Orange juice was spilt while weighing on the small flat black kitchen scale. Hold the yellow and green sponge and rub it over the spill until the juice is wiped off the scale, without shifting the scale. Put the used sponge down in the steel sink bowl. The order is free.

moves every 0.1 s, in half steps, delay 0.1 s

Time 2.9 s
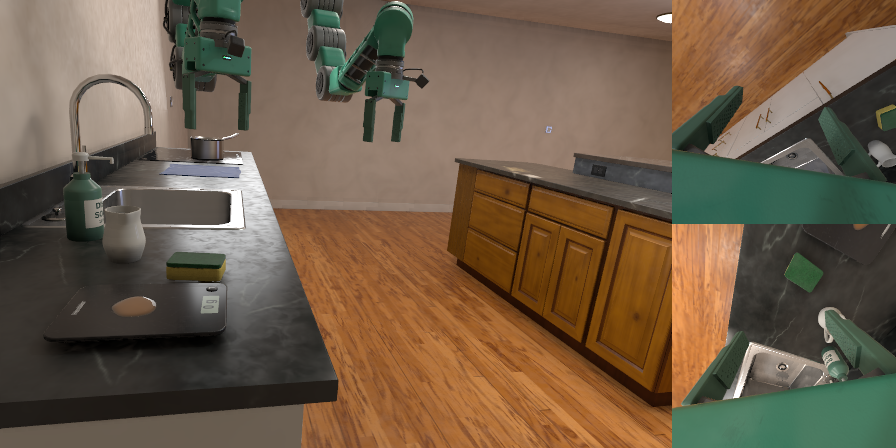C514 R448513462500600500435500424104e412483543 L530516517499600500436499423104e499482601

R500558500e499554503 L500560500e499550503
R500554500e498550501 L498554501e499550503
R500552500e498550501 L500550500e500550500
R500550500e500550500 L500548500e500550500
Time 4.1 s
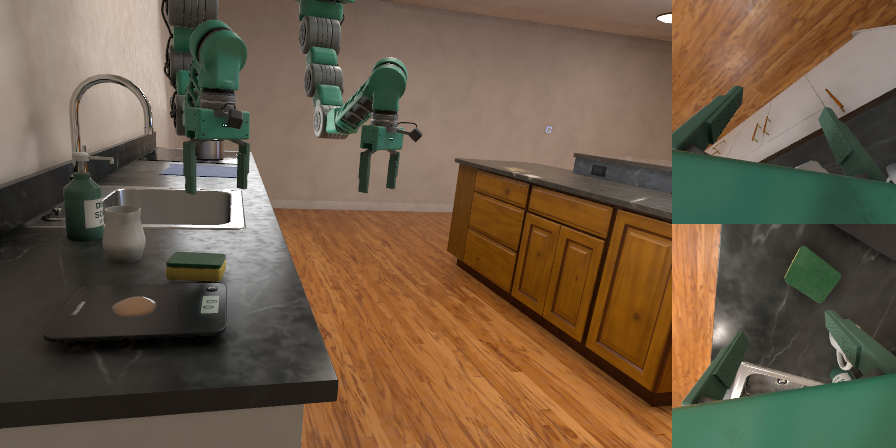C514 R448542462500600500435500424104e412511543 L530545517499600500436500423104e499510601

R500516500 L502516499e501526497
hold
L500500500
hold
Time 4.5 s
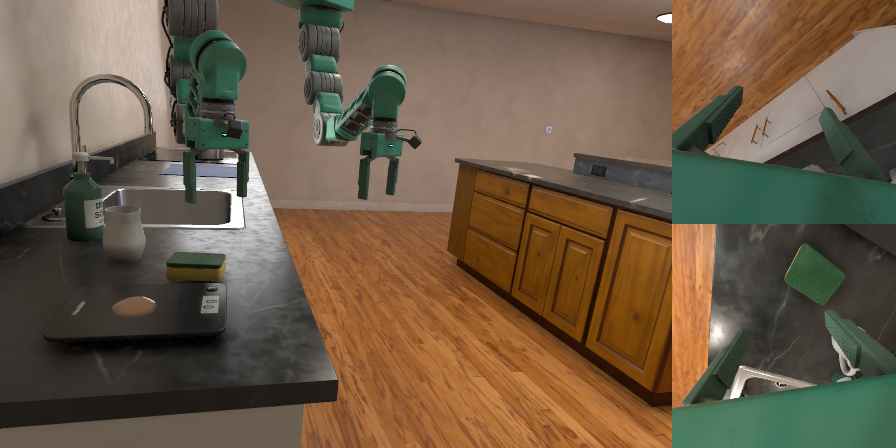C514 R448544462500600500435500424104e412514543 L530547517499600500436499423104e499513601

hold
hold
R497506483500486500490
R493512469500470500500e504488484 Le502500499
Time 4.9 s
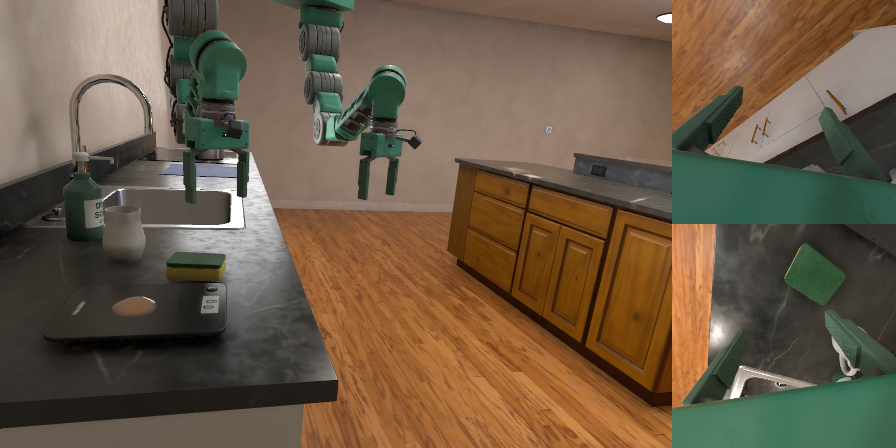C514 R448545461500600500439500420104e412514543 L530547517499600500436500423104e499513601

R490518457500460500500
R490520460500460500500
R490522460500460500500
R490522460498460501500
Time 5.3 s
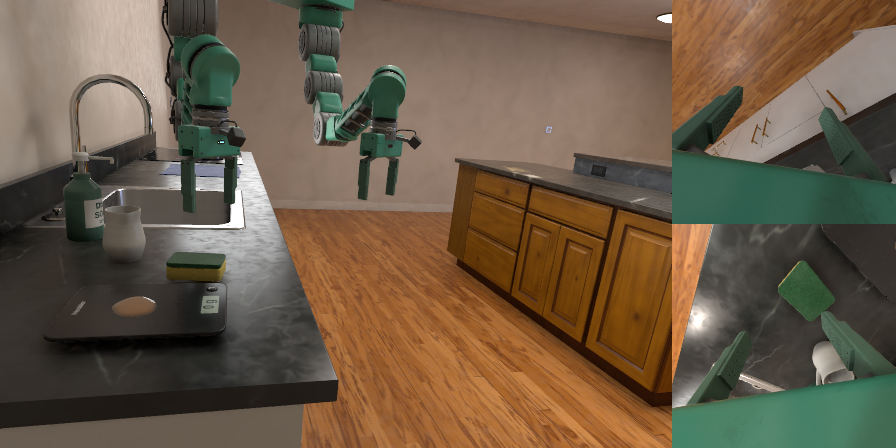C514 R446548454500600501460501409094e413512538 L530547517499600500436500423104e499513601

R491526461500460500500
R491530466499460498500
R491534470499462498500
R492538475497462499500
